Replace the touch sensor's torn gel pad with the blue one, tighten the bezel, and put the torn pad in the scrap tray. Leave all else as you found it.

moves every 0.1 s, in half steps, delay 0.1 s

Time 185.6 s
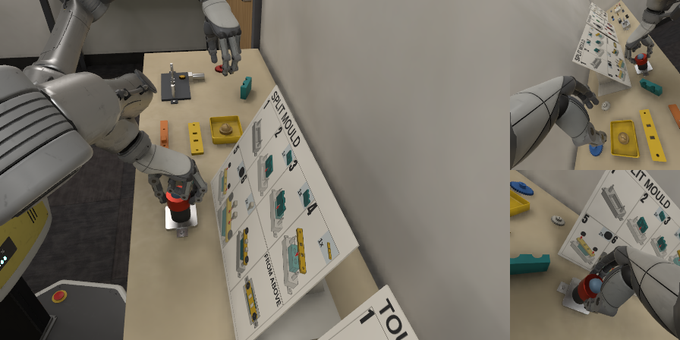C541 R465637384499600500600501506044t513518634i527578635m507578635r489547560e452544306 L479599466503600499441503581058t513486634i525412635m507412635r489456571e389572502

Rt502536489
R496498498500504500500t502536489
Rt502536489
R499498498500504500500t502536490
Rt502536490
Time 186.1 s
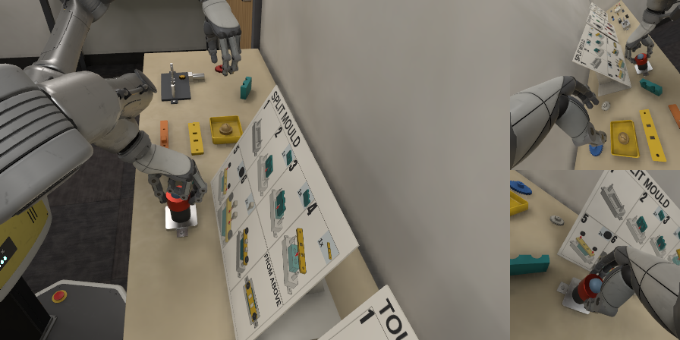C541 R465637384499600500600501504044t513518634i527578635m507578635r489547560e452544307 L479599466503600499441503581058t513486634i525412635m507412635r489456571e389572502

R499498498500504500500t502536490
Rt502536490
R499498498500504500500t502536490
Rt502536490
R497498500502504499500t502536490
Rt502536490
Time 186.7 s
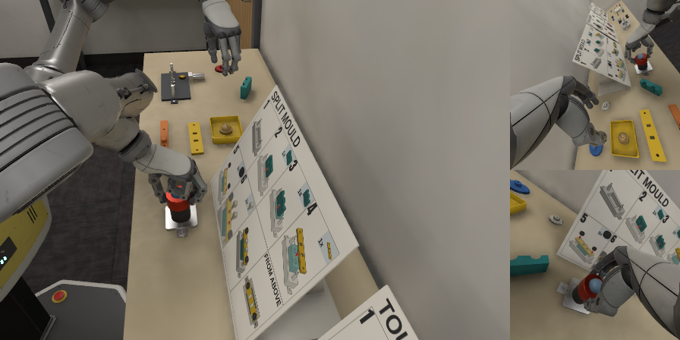C541 R465637384499600501600501503044t513518634i527578635m507578635r489547560e452544307 L479599466503600499441503581058t513486634i525412635m507412635r489456571e389572502

R499498498500504500500t502536490
Rt502536490
R497498500500504500500t502536490
R497498500500504500500t502536490
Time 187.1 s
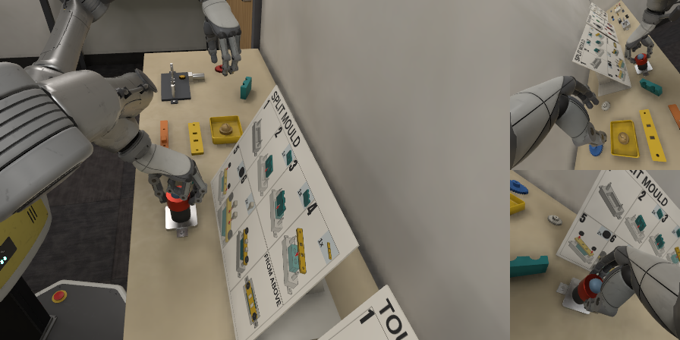C541 R465637384499600501600501502044t513518634i527578635m507579635r489547560e452544307 L479599466503600499441503581058t513486634i525412635m507412635r489456571e389572502

R499498498500504500500t502536490
R499498498500504500500t502536490
Rt502536490
R497498500500504500500t502536490
Rt502536490
R497498500500504500500t502536490
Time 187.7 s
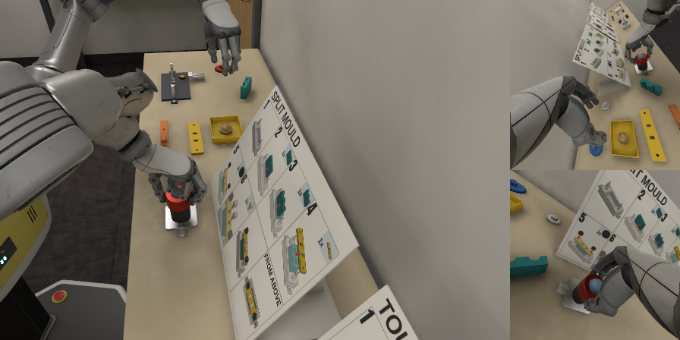C541 R465637384499600500600501500044t513518634i527578635m507578635r489547560e452544308 L479599466503600499441503581058t513486634i525412635m507412635r489456571e389572502

R496498498502506499500t502536490
Rt502536490
R499498498500504500500t502536490
Rt503536490
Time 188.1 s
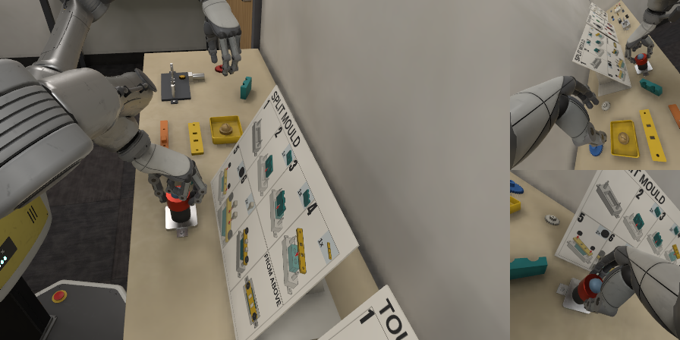C541 R465637384500600501600501499044t513518634i527578635m507579635r489547560e452544308 L479599466503600499441503581058t513486634i525412635m507412635r489456571e389572502

R497498500500504500500t503536490
Rt503536490
R496498498500504500500t503536490
R499498498500500500500t503536490
Rt503536490
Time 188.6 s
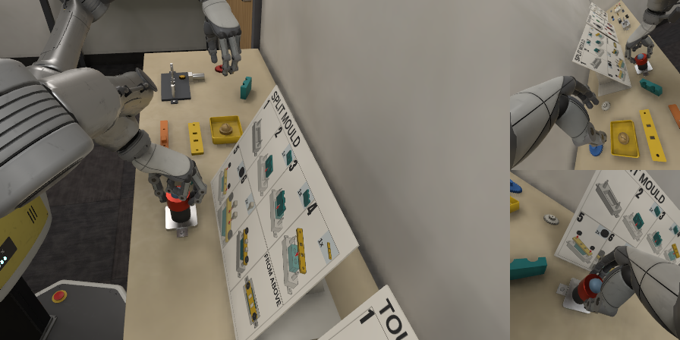C541 R465637384499600501600501498044t513518634i527578635m507578635r489547560e452544308 L479599466503600499441503581058t513486634i525412635m507412635r489456571e389572502

Rt503537490
Rt503536490
Rt503537490
Rt502533492i497484496m499485495
Rt501515498i498493499m500493498
Rt500500499i500501500m501500500
Rt500499500m500501500
Ri500501500
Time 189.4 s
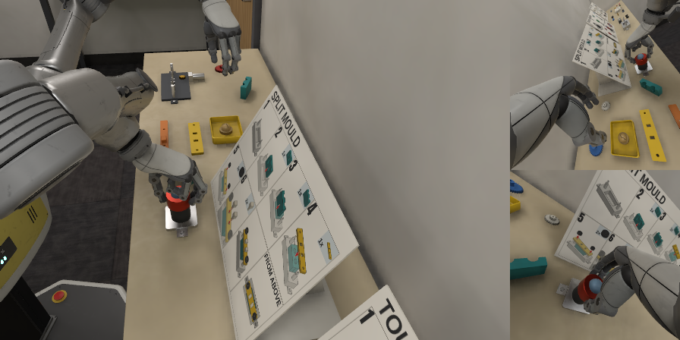C541 R465637384499600501600501498048t513515634i527580635m507580635r489547560e452544308 L479599466503600499441503581058t513486634i525412635m507412635r489456571e389572502

Ri500501500m499501500
Rt500499500i500502500m500502500
Rt499496500i500506500m500506500r500499502
Rt499494500i499508500m500508500r500498505
Rt499494500i499510500m500510500r500499506
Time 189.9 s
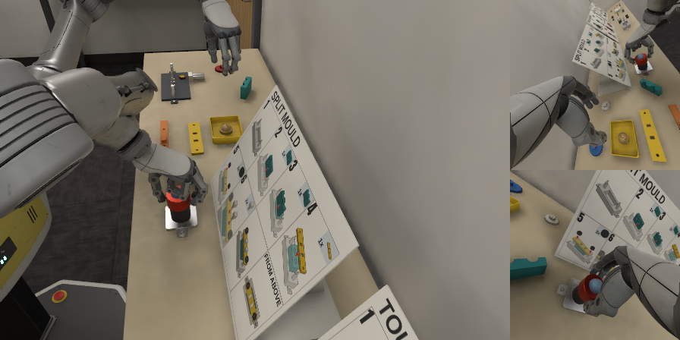C541 R465637384499600501600501498058t512512634i527585636m507586635r489546562e452544308 L479599466503600499441503581058t513486634i525412635m507412635r489456571e389572502

Rt499493500i499510500m500510500r500499506
Rt499493500i499510500m500510500r500499505
Rr500498504
Rr500499503
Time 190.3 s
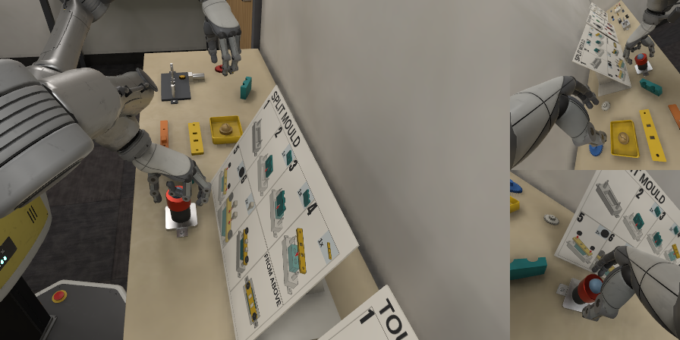C541 R465637384499600501600501498078t511504634i525598636m507598635r489544569e452544308 L479599466503600499441503581058t513486634i525412635m507412635r489456571e389572502

hold
R496488498
R497474497
R497458497
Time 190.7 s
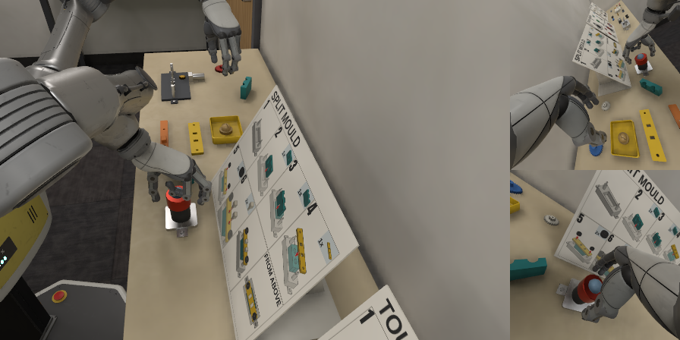C541 R465634384499600501600501498079t511503634i525598636m507599635r489544571e451543307 L479599466503600499441503581058t513486634i525412635m507412635r489456571e389572502

R497444497
R498438494
R500440487
R501448476
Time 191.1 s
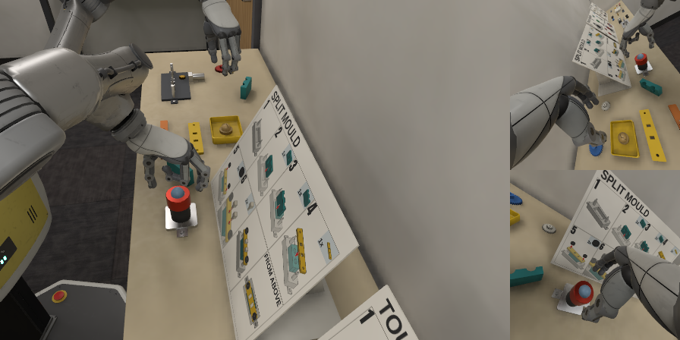C541 R465622383499600501600501498079t511503634i525598636m507599635r489544571e448538302 L479599466503600499441503581058t513486634i525412635m507412635r489456571e389572502

R502456462500498500500
R500464450500496500500
R501470442500496500500e486490436
R502472441
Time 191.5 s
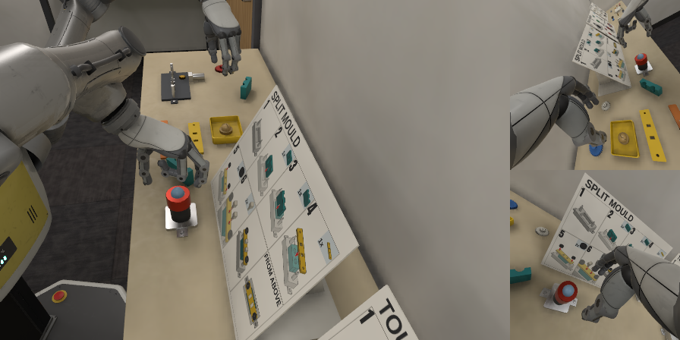C541 R466614374499600501600501500079t511503634i525598636m507599635r489544571e445536289 L479599466503600499441503581058t513486634i525412635m507412635r489456571e389571502

R502470441500498500500
R502472441500496500500
R502474441500496500500
R502472441500496500500
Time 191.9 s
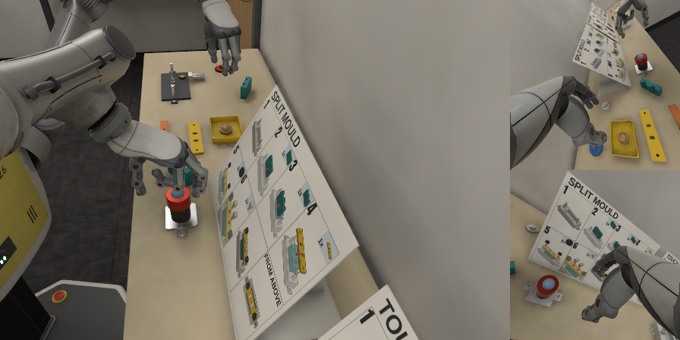C541 R467609361500600502600500502079t511503634i525598636m507599635r489544571e441536274 L479599466503600499441503581058t513486634i525412635m507412635r489456571e389571502

R501472439
R501472439500498500500e473506437
R501472439500496500500
R504472439
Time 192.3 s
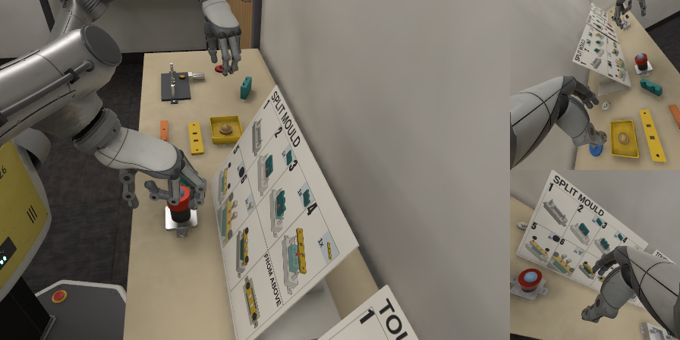C541 R468603349500600502600500505079t511503634i525598636m507599635r489544571e435537259 L479599466503600499441503581058t513486634i525412635m507412635r489456571e389571502

R504472439498498501500
R503474448498498501500
R501480457500498500500
R500484469500498500500
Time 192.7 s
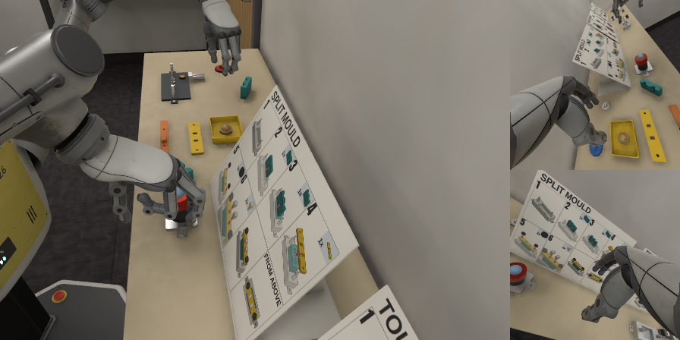C541 R469598338499600502600500507079t511503634i525598636m507599635r489544571e430541248 L479599466503600499441503581058t513486634i525412635m507412635r489456571e389571502

R499488474
R498492486
R498496494e493498498
hold
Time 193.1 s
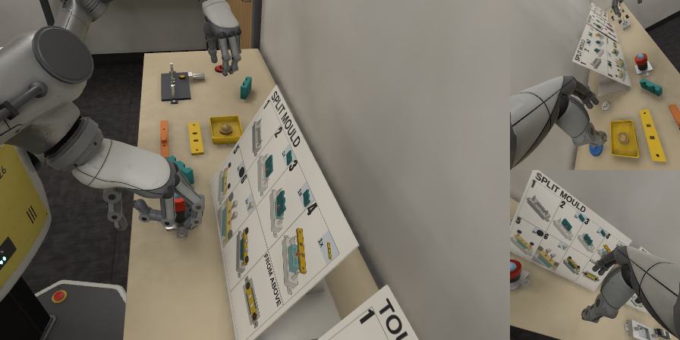C541 R469596334499600502600501507079t511503634i525598636m507599635r489544571e428541245 L479599466503600499441503581058t513486634i525412635m507412635r489456571e389571502

hold
hold
hold
hold
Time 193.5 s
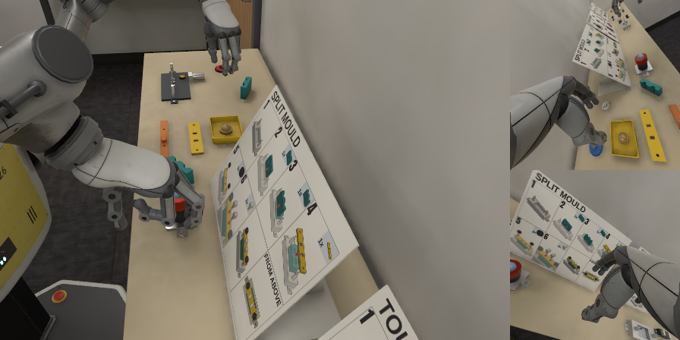C541 R469596334499600502600501507079t511503634i525598636m507599635r489544571e427541245 L479599466503600499441503581058t513486634i525412635m507412635r489456571e389572502

hold
hold
hold
hold
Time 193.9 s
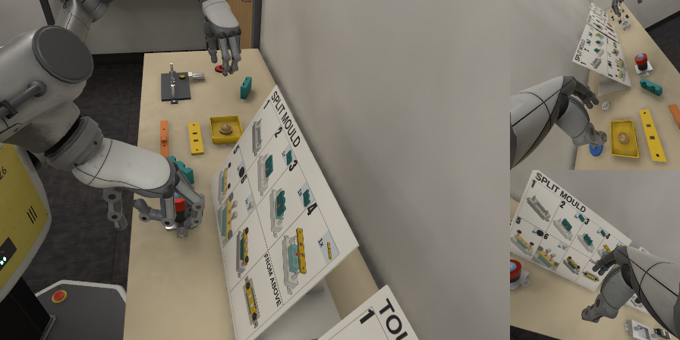C541 R469596334499600502600501507079t511503634i525598636m507599635r489544571e427541245 L479599466503600499441503581058t513486634i525412635m507412635r489456571e389572502

done
